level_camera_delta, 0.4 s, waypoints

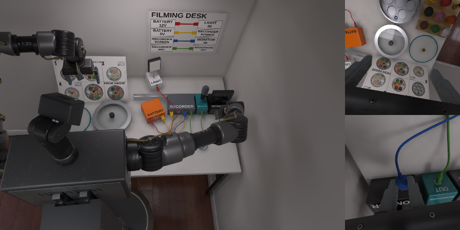R 387 1300 746, -10 93 36, -98 -2 -21, 19. L -323 906 673, 0 100 0, -99 0 -11, 110. Base. Camera 1381, 7 87 50, 100 -8 0

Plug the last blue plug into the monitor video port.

R520531514495518497491 L500500499
